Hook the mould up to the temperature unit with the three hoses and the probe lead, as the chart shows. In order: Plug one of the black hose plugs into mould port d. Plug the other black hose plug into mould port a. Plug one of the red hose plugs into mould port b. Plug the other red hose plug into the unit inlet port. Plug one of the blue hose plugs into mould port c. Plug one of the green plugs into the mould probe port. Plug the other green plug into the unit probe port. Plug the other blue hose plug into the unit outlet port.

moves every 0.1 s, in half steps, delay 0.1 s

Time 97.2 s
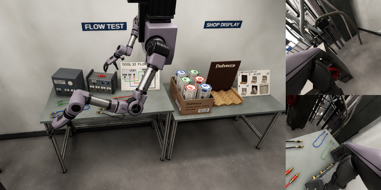C536 R431721656496599514406501466096t515488623i526605624m505606625r484606622l460602603e496620705 L395701438500600500599500516096t515512623i526395624m505394625r484394622l460398603e491678469

hold
Rm500498500
Rm500481499r501490501l500498501
Rm500456485r504458494l505476507
Rm500444462r505436467l511447495
Ri500499500m500457456r504447447l512439468
Rm500481467r501476456l508460453
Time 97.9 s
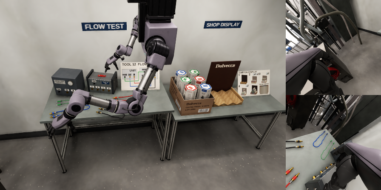C536 R431721656496599514406501466076t515488623i526605624m505554601r488552605l469563607e496620705 L395701438500600500599500516096t515512623i526395624m505394625r484394622l460398603e491678469

Rm500495486r500496477l502488464
Ri500501500m500498493r500499493l499501484
Rm500500495r500500495l500501494
Rl500500496 B500500503
B500499510
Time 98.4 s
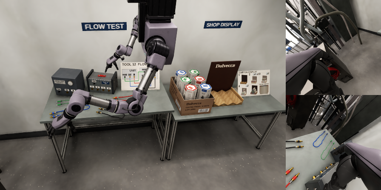C536 R431721656496599514406501466071t515488623i526605624m505543575r489540568l473538561e496620705 L395701438500600500599500516096t515512623i526395624m505394625r484394622l460398603e491678469

Rr500500499 B499499519
B498498529
B498497539
B498497547
B498496555
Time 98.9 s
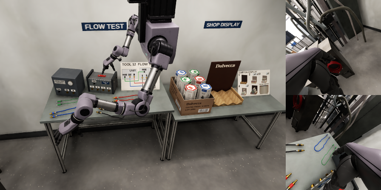C536 R423721647495599513410501457071t515488623i526605625m505544574r489540566l473538560e485620703 L409701427500600500597500526096t515512623i526395624m505394625r484394622l460398603e499678467

B497496562
B497495568
B497495573
B497495578
B497495579
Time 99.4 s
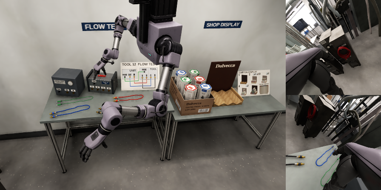C536 R407721622492599512423501436071t515488623i526605625m505544574r489540566l473538560e454620693 L448701405500600500587500549096t515512623i526395624m505394625r484394622l460398603e525678466

B497494581
B496494583
B496494582
B497494580
B497495577
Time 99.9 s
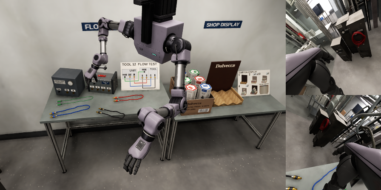C536 R397721588489599509446502416071t515488623i526605625m505544574r489540566l473538560e421620669 L501701393500600500569500573096t515512623i526395624m505394625r484394622l460398603e555678474

B497495573
B497496565
B497496560
B498496553
B498497544
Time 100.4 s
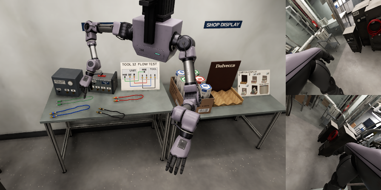C536 R397721558487599506469502405071t515488623i526605625m505544574r489540566l473538560e399620642 L546701396500600500548500587096t515512623i526395624m505394625r484394622l460398603e579678488

B499497536
B499498526
B499499516
B499500507
hold
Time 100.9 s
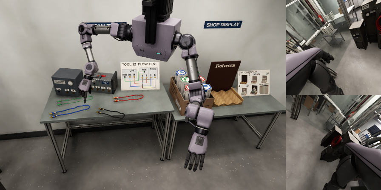C536 R399721546487599504479501402071t515488623i526605625m505544574r489540566l473538560e391620628 L564701400500600500539500592096t515512623i526395624m505394625r484394622l460398603e589678497

hold
L500502500
R500510500e500510500 L500510500e500510500
R500528500e500526500 L500526500e500526500
R500542500e495534491 L500540500e500540500
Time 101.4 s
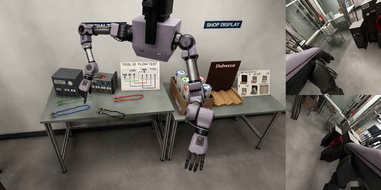C536 R399722546487599504479501402071t515488623i526605625m505544574r489540566l473538560e391621628 L563702400500600500539500592096t515512623i526395624m505394625r484394622l460398603e589679497

R502546499e490532482 L500546500e501544502
R502542499e497540497 L500540500e500542500
R500528500e507542515 L500528500e502532499
R500512500e507524512
hold
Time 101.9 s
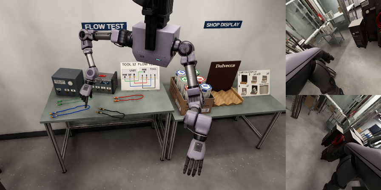C536 R399732546487599504479501402071t515488623i526605625m505544574r489540566l473538560e391631627 L564712400500600500539500592096t515512623i526395624m505394625r484394622l460398603e589689497

hold
hold
hold
hold
R490500503501500504500
R469502510503500513500
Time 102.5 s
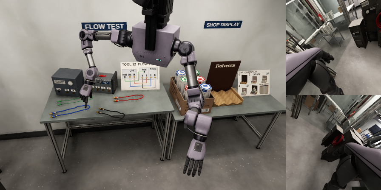C536 R398732546486599504479501402071t515488623i526605625m505544574r489540566l473538560e391632628 L564712400500600500539500592096t515512623i526395624m505394625r484394622l460398603e589689497

R444506517505502525500
R420508529508504532500
R405508545515504540500e538544552
R400512564523506543500e549556556
R400516580531508544500e552560551
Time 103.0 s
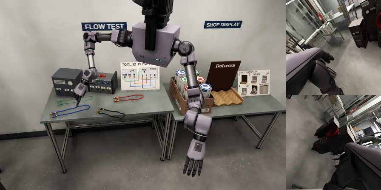C536 R379734555461591514475504403071t515488623i526605625m505544574r489540566l473538560e396638635 L564712400500600500539500592096t515512623i526395624m505394625r484394622l460398603e589689497

R410520595539508541500e557566544 L500500500
R427526607546510534500e563572539
R448532607550510526500e565576532
R472536601550508516500e565574522
R490538591548506507500e561568514
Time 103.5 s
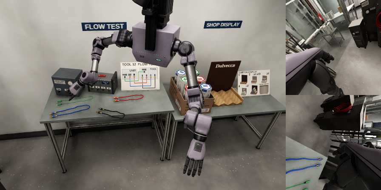C536 R358740582440564548464531412071t515488623i526605625m505544574r489540566l473538560e411654646 L564712400500600500539500592096t515512623i526395624m505394625r484394622l460398603e589690497

R503536576543506501500
R510530556532504497500
R509520536522502498500
R507510521512502498500
R504504505
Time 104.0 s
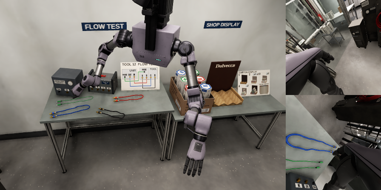C536 R359747599442546567461556427071t515488623i526605625m505544574r489540566l473538560e423667647 L564712400500600500539500592096t515512623i526395624m505394625r484394622l460398603e589689497

hold
hold
hold
R510508500508492494500t500503501i500497501
R521518501517482486500t500506501i499494501
R536528499525472480500t500509501i499491501
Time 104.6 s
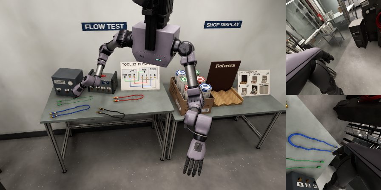C536 R360747599441546567463558428071t515488623i526605625m505544574r489540566l473538560e424669647 L563712400500600500539500592096t515512623i526395624m505394625r484394622l460398603e589689497

R544532500529464476500t500510500i499490500
R548536502531460472500t500510500i499490499
R548536502531460472500t500511495i499490494
R548538502531458472500t500511490i499490490
R548538502533458470500t500511485i499490486
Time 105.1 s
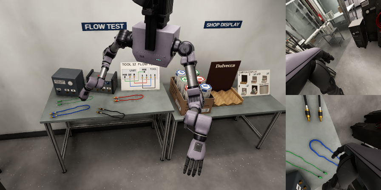C536 R371756598431544558501580440047t515503624i524588624m505544574r489540566l473538560e433676647 L563712400500600500539500592096t515512623i526395624m505394625r484394622l460398603e589689497

R547536503531458469500t500510488i499490489
R547536503530458470500t500510493i499490494
R546536506530458470500t500511498i499490498
R545536504529456469500t500507499i499495499
R544534503529456469500t500504500i499495500
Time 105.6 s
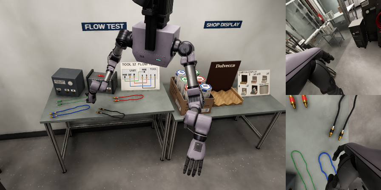C536 R384766599424549542541587473022t515520609i523572610m505544574r489540566l473538560e444685644 L564712400500600500539500592096t515512623i526395624m505394625r484394622l460398603e589689497

R542532504529458469500i500497500
R545532504527458467500
R541530505526458468500t500501500
R542532507527458467500t500500499i500498499
R541530505527458467500t500506498i499492497m500500498r500500498l500500498
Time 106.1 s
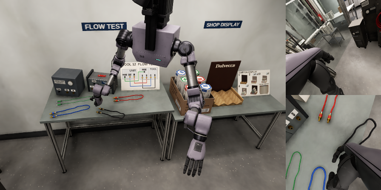C536 R395775599427563526568572516015t516525609i523566610m505544574r489540566l473538560e452692638 L564712400500600500539500592096t515512623i526395624m505394625r484394622l460398603e589689497

R539528504526458466500t500501500i500500501m500499500r500501500l500499500
R538528505526458466500t500504499i500497499r500500499l500500499
R538528505526458466500t500499501i500504502r500500501l500500501
R538526505523460465500m500500501
R534522503522462467500i500503501
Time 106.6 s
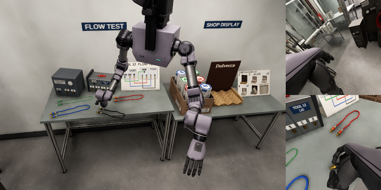C536 R406784600441579517571540558009t516529607i522563609m505543574r489540565l473538559e460698629 L564712400500600500539500592096t515512623i526395624m505394625r484394622l460398603e589689497

R530520501520466471500
R524516501517474476500
R518512503512482483500
R508506501505490491500
R503502500502496496500
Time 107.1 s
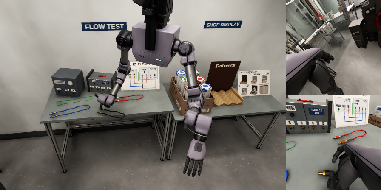C536 R414789601458589516558513580012t515527608i523566610m505543574r489540566l473538559e464702622 L564712400500600500539500592096t515512623i526395624m505394625r484394622l460398603e589689497

hold
hold
R501516502
R503534503501498502500
R504542502
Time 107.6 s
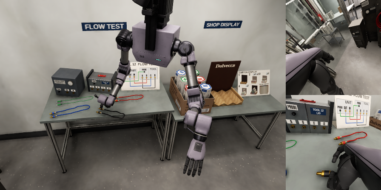C536 R415790601459590516557511582012t516527608i523566610m505543574r489540566l473538559e465702621 L564712400500600500539500592096t515512623i526395624m505394625r484394622l460398603e589689497

R503540500
R498532501
R500522500
R501512502
hold
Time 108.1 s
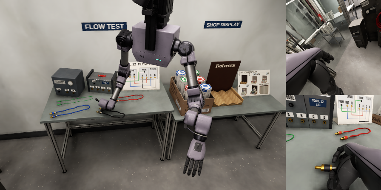C536 R415800602459590516556511582012t515527608i523566610m505543574r489540566l473538559e464704615 L564712400500600500539500592096t515512623i526395624m505394625r484394622l460398603e589689497

hold
hold
hold
Rm500501500
Rl500500501
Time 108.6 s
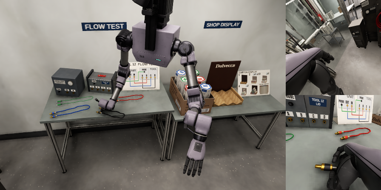C536 R415800602459590516556511582012t515527608i523566609m505543574r489540566l473538559e464704615 L563712400500600500539500592096t515512623i526395624m505394625r484394622l460398603e589689497

Ri500501501
hold
hold
hold
hold
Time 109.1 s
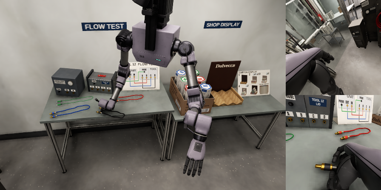C536 R415800602459590516556511582013t515527608i523566609m505544574r489540566l473537560e464704615 L563712400500600500539500592096t515512623i526395624m505394625r484394622l460398603e589689497

hold
Rr500500501
hold
Rm500499500
Ri500502501
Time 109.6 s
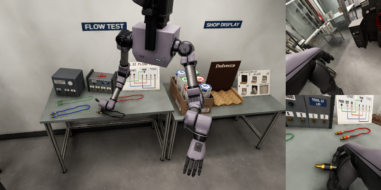C536 R415800602459590516556511582013t515527608i523566609m505544574r489540566l473537560e464704615 L563712400500600500539500592096t515512623i526395624m505394625r484394622l460398603e589689497

hold
hold
hold
Rl500501500
Rr500500499
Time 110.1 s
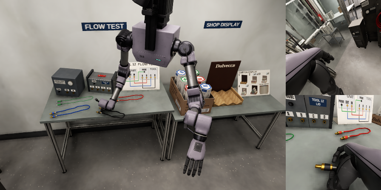C536 R415800601459590516556511582012t515527608i523566610m505543574r489540567l473537560e464704615 L563712400500600500539500592096t515512623i526395624m505394625r484394622l460398603e589689497

hold
hold
hold
hold
Rt500502500i500498500
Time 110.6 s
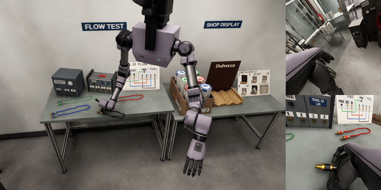C536 R415800601459590516556511582012t515527608i523566610m505543574r489540566l473538559e464704615 L563712400500600500539500592096t515512623i526395624m505394625r484394622l460398603e589689497

Rt500505500i500495500l500499500
hold
Ri500495500
Rt500502500i500495500
Ri500495500
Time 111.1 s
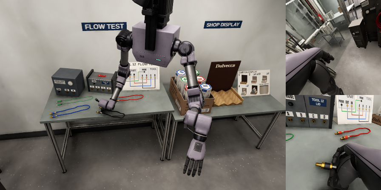C536 R415800602459590516556511582006t515531608i522561609m505543574r489540566l473537559e464704615 L564712400500600500539500592096t515512623i526395624m505394625r484394622l460398603e589689497

Rt500502500i500495500
Rt500499500i500499500
Rt500502499i500497499m500500499l500501500
Rt501505498i500495497m500500497r500500498l500501498
R500496500t501507497i500493496r500500497l500500497
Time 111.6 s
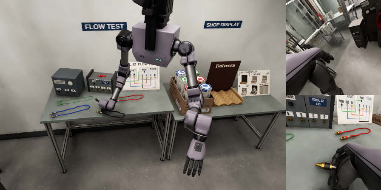C536 R415800602459590516556511582003t516532608i522557610m505543574r489540566l473537559e464704615 L564712400500600500539500592096t515512623i526395624m505394625r484394622l460398603e589689497

R500474500t501507498m500500497l500500497
R497456505500504503500i500494497m500500497r500500497
R495454522496522508500t501504499i500496498m500500497r500500497l500500498
R495460541493540514500t501505499i499495498m500500497l500500498
R495472553490552516500t501505498m500500497r500500497l500500498
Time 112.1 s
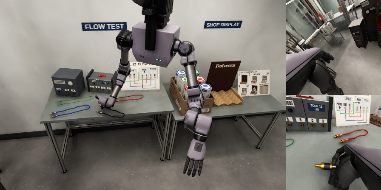C536 R415793603458589518561513578000t515534608i522555609m505543569r489540561l473538556e464702622 L564712400500600500539500592096t515512623i526395624m505394625r484394622l460398603e589689497

R496484561490558516500t501506498i499494497m500500497l500501498
R497490562489560515500m500500497r500501497l500501498
R497492565489560515500t502507497i500493496m500500497
R496494568489560515500m500501498l500501498
R498498564489560515500r500501499
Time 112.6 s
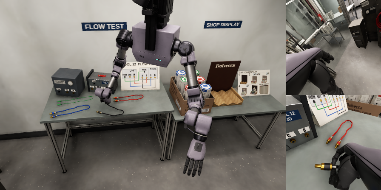C536 R414788620457585532588531536000t514535608i522555609m505543565r488541557l473538552e453691639 L564712400500600500539500592096t515512623i526395624m505394625r484394622l460398603e589689497

R497500562489562515500
R498504561489560515500m500501499r500501499l500501499
R497510559489560515500
R499516555487556513500
R500518547487550513500
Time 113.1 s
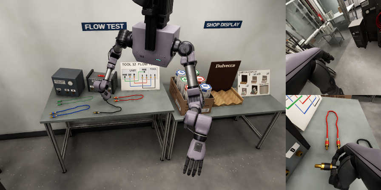C536 R414788637467583545588544483000t514535608i522555609m505545563r488542556l472540550e442676652 L564712400500600500539500592096t515512623i526395624m505394625r484394622l460398603e589689497

R500514541492538512500
R504508536497520505500
R504504530498506501500t502505498i500494497r500501500
R501500517t502503499i500496498m500500501l500500501
Rm500500502r500500501l500500502
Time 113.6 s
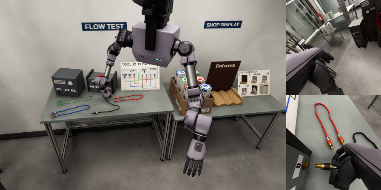C536 R415792647474583549575549456000t514535608i522555609m505545563r488542556l472540550e441671656 L564712400500600500539500592096t515512623i526395624m505394625r484394622l460398603e589689497

Rt501503499m500499503r500499502l500499502
R500500500i500496498r500499503l500499502
R501500502497500500500m500499502
R503498503491496502500
R502494506487494503500
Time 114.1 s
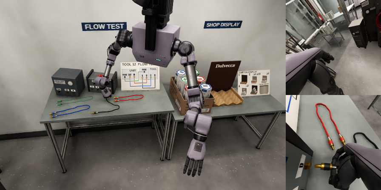C536 R415792648474584548576548456000t514534608i522555610m505544566r488542559l473539553e441670656 L564712400500600500539500592096t515512623i526395624m505394625r484394622l460398603e589689497

R504494507484494503500
R502494506486494501500
R504498507
R501500507497500500500
R501500507
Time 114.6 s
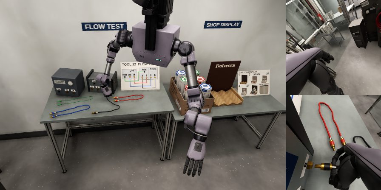C536 R415791649470588537577545455000t514534608i522555610m505544566r488542559l473539553e440665659 L564712400500600500539500592096t515512623i526395624m505394625r484394622l460398603e589689497

R501498507
R502500506
R501500504
R500500503
hold
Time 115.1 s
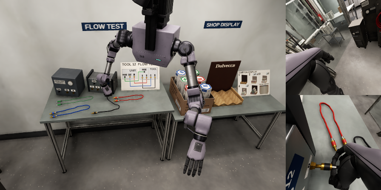C536 R416791651470588537577545454000t514534608i522555610m505544566r488542559l473539553e440665659 L564712400500600500539500592096t515512623i526395624m505394625r484394622l460398603e589689497

hold
R501498507
R501498514t502505498i500494497
R502498522t502507497i499492496m500501499r500500499
R502498527t502509496i499490494m500501498r500500498l500501499
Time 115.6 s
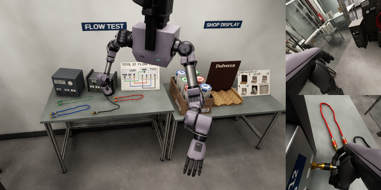C536 R416790652470588536577545454000t514534608i522555610m505544566r488542559l473539553e440664660 L564712400500600500539500592096t515512623i526395624m505394625r484394622l460398603e589689497

R503496532t503511496i499489494r500501498l500501498
R503496532t503512495i499487492m500500498r500501498
R504494536t504513494i499486491m500500498
R505494540t505514493i499484489
Rt505514493i499483489
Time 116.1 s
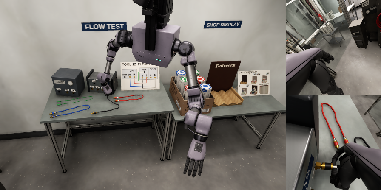C536 R416790654470589535577544453000t513537607i522556610m505545564r488543557l472540551e439663660 L564711399500600500539500592096t515512623i526395624m505394625r484394622l460398603e589689497

hold
R503496532i499482489
hold
hold
R501498514
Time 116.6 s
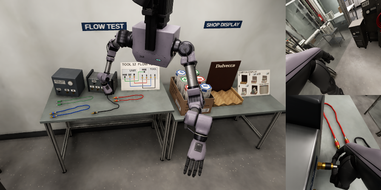C536 R416790655470589535576544453000t513538607i522556610m505545563r488543556l472540551e439663660 L564711399500600500539500592096t515512623i526395624m505394625r484394622l460398603e589689497

R497500500
R497500497
hold
hold
R499500496
